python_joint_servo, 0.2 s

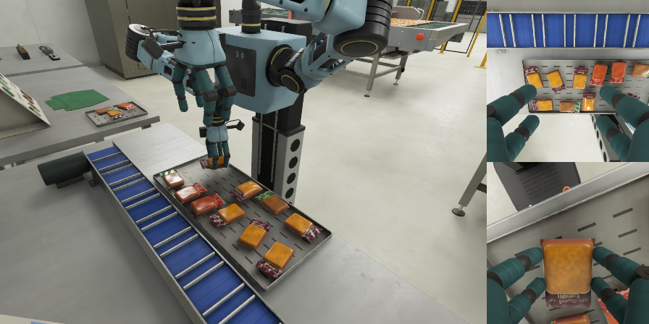R joints 101 -3 -109 113 92 -68 45, 256 78 900, 1 0 -100, 36 93 0, 47, tips 19 -32 130, 19 32 131, -19 32 131, -19 -32 131. L joints 148 54 -125 91 121 -104 120, 445 323 1200, 0 0 -100, 0 -100 0, 63, tips 19 40 131, 19 -40 131, -19 -40 131, -19 39 131. Torso joints 703. Base. Camera 695 732 1388, -54 -65 -54, -77 64 1
right.servo_j([1.763, -0.054, -1.903, 1.972, 1.612, -1.183, 0.791])
right.gripper.move(0.047)
right.move_thumb(0.019, -0.032, 0.130)
right.move_index(0.019, 0.032, 0.131)
right.move_middle(-0.019, 0.032, 0.131)
right.move_ring(-0.019, -0.032, 0.131)
left.servo_j([2.582, 0.951, -2.190, 1.585, 2.109, -1.819, 2.096])
left.gripper.move(0.063)
left.move_thumb(0.019, 0.040, 0.131)
left.move_index(0.019, -0.040, 0.131)
left.move_middle(-0.019, -0.040, 0.131)
left.move_ring(-0.019, 0.039, 0.131)
torso.move(0.703)
base.move(0.000, 0.000, 0.000)

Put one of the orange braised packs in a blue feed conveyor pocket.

right.servo_j([1.804, 0.069, -1.833, 1.925, 1.709, -1.265, 0.527])
right.gripper.move(0.033)
right.move_thumb(0.019, -0.022, 0.128)
right.move_index(0.019, 0.015, 0.127)
right.move_middle(-0.019, 0.015, 0.127)
right.move_ring(-0.019, -0.016, 0.127)
left.servo_j([2.581, 0.949, -2.190, 1.584, 2.109, -1.818, 2.096])
left.move_index(0.019, -0.039, 0.131)
left.move_middle(-0.019, -0.039, 0.131)
left.move_ring(-0.019, 0.040, 0.131)
